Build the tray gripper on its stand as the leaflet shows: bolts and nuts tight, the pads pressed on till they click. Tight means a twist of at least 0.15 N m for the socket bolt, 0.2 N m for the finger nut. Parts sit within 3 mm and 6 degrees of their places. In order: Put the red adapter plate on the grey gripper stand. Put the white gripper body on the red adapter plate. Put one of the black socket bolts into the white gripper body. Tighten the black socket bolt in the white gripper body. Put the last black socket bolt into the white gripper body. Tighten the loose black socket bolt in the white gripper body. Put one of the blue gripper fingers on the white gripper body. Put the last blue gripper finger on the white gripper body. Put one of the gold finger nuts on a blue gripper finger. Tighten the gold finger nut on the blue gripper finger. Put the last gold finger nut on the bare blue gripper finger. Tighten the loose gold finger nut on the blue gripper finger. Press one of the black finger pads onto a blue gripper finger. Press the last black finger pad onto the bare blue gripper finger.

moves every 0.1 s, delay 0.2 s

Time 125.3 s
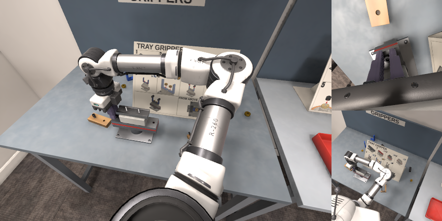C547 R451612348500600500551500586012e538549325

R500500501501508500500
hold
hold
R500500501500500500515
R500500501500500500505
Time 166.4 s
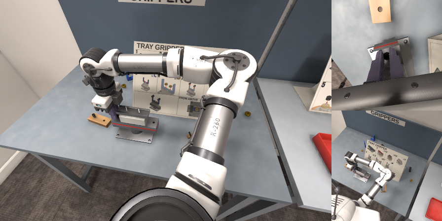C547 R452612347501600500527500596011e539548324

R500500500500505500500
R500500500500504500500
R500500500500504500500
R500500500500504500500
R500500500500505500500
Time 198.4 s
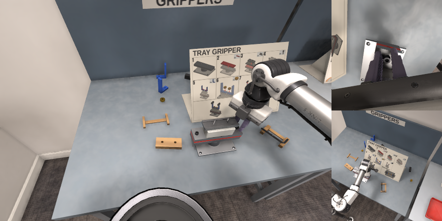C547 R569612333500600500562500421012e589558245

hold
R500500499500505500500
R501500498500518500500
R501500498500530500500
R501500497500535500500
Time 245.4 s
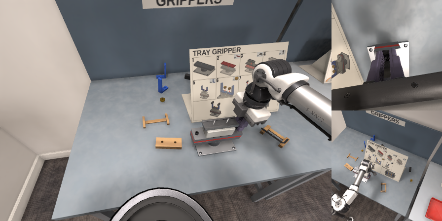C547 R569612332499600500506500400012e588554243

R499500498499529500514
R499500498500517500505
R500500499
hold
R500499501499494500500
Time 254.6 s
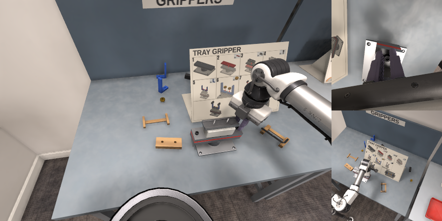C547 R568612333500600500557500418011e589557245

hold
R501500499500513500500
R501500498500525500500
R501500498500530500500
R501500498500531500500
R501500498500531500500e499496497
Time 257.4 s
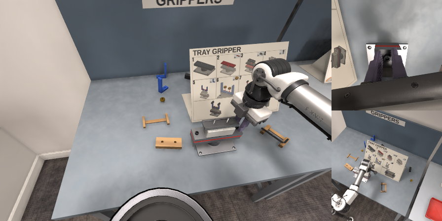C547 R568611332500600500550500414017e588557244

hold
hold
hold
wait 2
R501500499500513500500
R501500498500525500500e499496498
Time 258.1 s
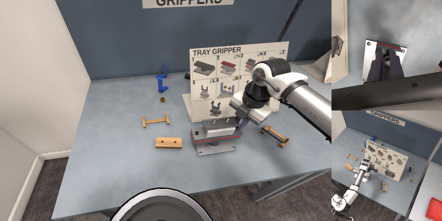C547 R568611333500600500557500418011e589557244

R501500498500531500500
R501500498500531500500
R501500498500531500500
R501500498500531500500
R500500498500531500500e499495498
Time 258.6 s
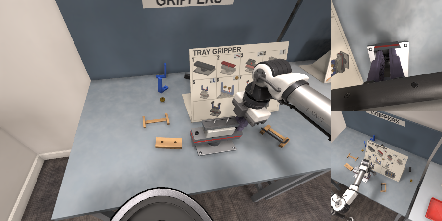C547 R569612332500600500515500401011e588554243

R500500498500529500500
R500500498500519500500
hold
hold
hold
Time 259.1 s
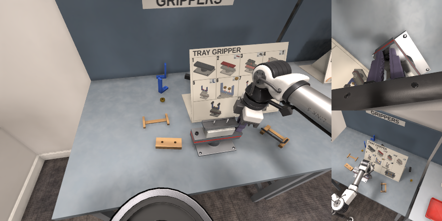C547 R569612331500600500470500405011e587552242

R500500499500500500514
R500500499500500500506
hold
hold
R500500501500490500500
R500500502500474500500
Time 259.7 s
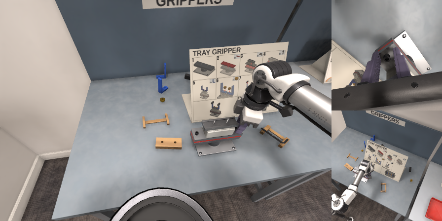C547 R569612331500600500470500405019e587552242

R500500503500463500500
R500500503500460500500
R500500502500459500500
R499500502500459500500
R499500502500468500483
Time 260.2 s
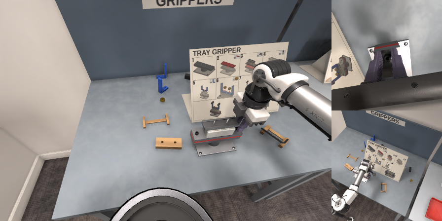C547 R569612332500600500531500405017e588556244

R500500501500484500500
hold
hold
hold
hold
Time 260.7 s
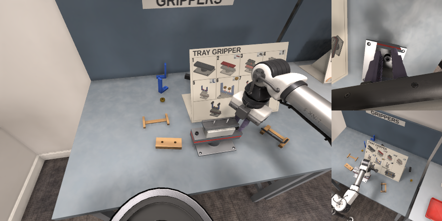C547 R569612333500600500557500418012e589558245

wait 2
R500500499500513500500
R500500499500525500500
R500500498500530500500e499496498
R500500498500531500500
R500500498500531500500
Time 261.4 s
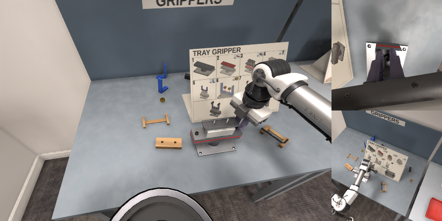C547 R569612332500600500536500407012e588557244

R500500498500531500500
R500500498500530500500
R500500498500528500500
R500500499500518500500
hold
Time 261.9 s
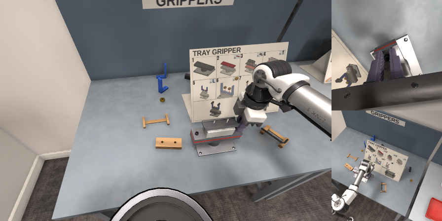C547 R569612331500600500476500403012e587552243

hold
hold
R500500500500500500514
R500500500500500500505
hold
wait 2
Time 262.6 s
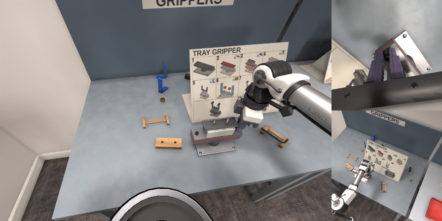C547 R569612331500600500470500405017e587552242

hold
R500500500500491500500
R500499501500475500500
R500499502500463500500
R500500502500459500500
R500500502500459500500e503513503
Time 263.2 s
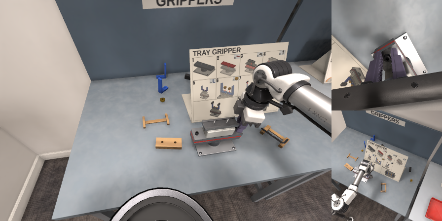C547 R569612332500600500501500400017e588554243

R499500501500460500500
R499500501500469499483
R500500501500484499500
hold
R500500500
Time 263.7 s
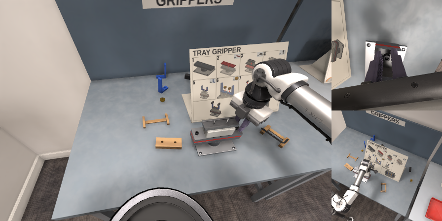C547 R569612332500600500556500417017e589558244

hold
hold
hold
hold
R500500498500513500500
R501500497500525500500
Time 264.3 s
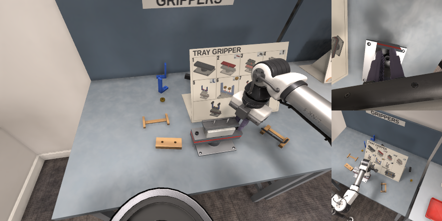C547 R569612333500600500557500418012e589558244

R501500497500531501500
R501500498499531501500
R500500498499531500500
R500500498499532500500
R500500498500531500500
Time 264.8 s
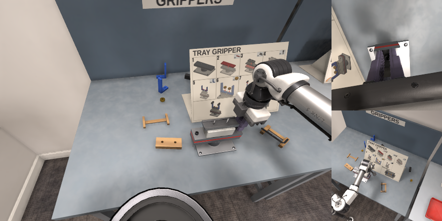C547 R569612332500600500503500400012e588555243

R500500498500529500500e499496497
R500500498500518500500
R500500499
hold
hold
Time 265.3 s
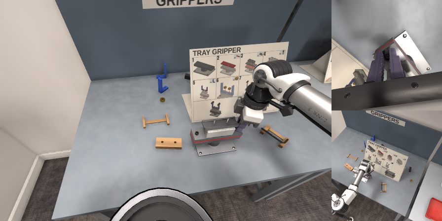C547 R569612331500600500470500405012e587552242

R500500500499500500514
R500500500499500500505
hold
hold
R500500500500491500500
R500500501501475500500
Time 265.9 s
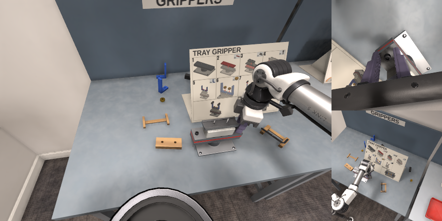C547 R569612331500600500470499405017e587552243

R500500502501463500500
R500500502500459500500
R500500502500459500500
R499500502500459500500
R499500501500468500483
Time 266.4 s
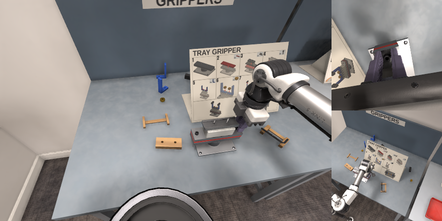C547 R569612332500600500531500405017e588557244

R500500500500484500500
hold
hold
hold
hold
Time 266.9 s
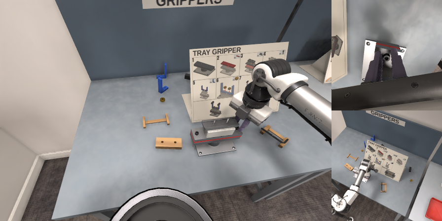C547 R569612332500600500557500418017e589558244

hold
hold
hold
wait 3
R501500499500513499500
R501500498499525499500
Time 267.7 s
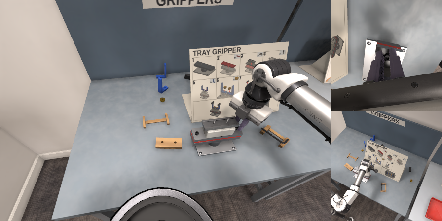C547 R568612333499600500557501418012e589558244

R501500498499530500500
R501500498499531500500
R501500498500531500500e499496497
R501500498500531500500
R501500498499531500500
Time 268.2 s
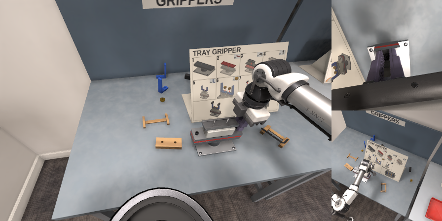C547 R569612332500600500503500400012e588555243

R501500498499529500500
R501500499500518500500
hold
hold
R501500499500500499515
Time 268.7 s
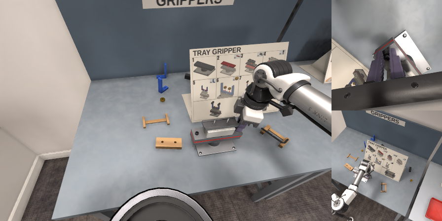C547 R569612331499600500470500405012e587552242

R501500499500500499505
hold
hold
hold
hold
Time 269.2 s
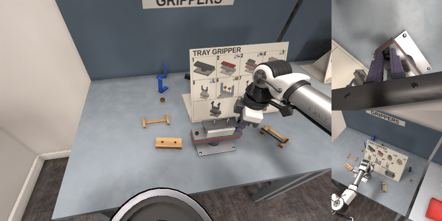C547 R569612331500600500470500405020e587552242

R499500501500497500500
R500499501500483500500
R500499502500468500500
R500500502500460500500
R499501502500459500500
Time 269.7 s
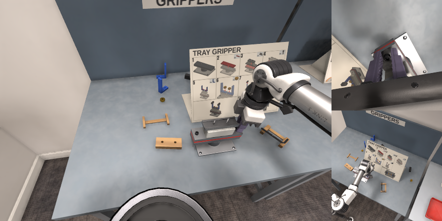C547 R569611331500600500493500400017e588554243

R499500502500459500500
R499500502500462500483
R500500501500476500500
R500500500500491500500
hold
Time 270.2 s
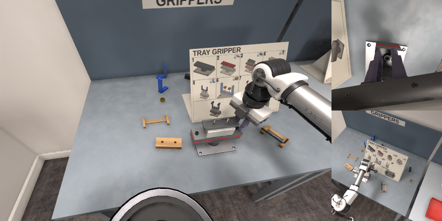C547 R569612332500600500557500418017e589558244

hold
hold
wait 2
R500500499500513500500e500501500
R500500498500525500500
R500500498500530500500
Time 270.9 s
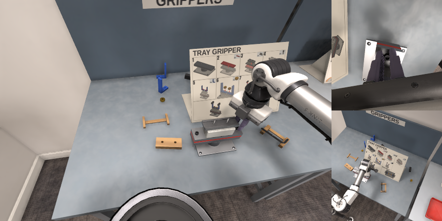C547 R568611332500600500551500414012e589558244

R500500498499531500500
R500500498499531500500
R500500498500531500500
R499500498500531500500
R499500498500529500500
